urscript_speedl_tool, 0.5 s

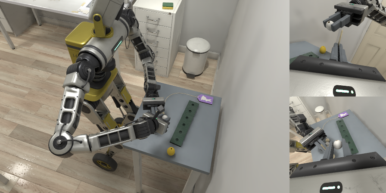R 94 847 572, 51 57 65, 82 -7 -57, 26. L 55 901 609, 8 -10 -99, -100 -4 -8, 3. Base. Camera 1021, 0 77 64, 100 0 0

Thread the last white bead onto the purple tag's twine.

speedl(in_tool([0.048, -0.093, -0.025, -0.12, 0.80, 0.11]), a=5) # right
rq_move(255) # right
speedl(in_tool([0.000, 0.000, 0.000, 0.00, 0.00, 0.00]), a=5) # left
rq_move(255) # left
set_base([0.000, 0.000, 0.000])
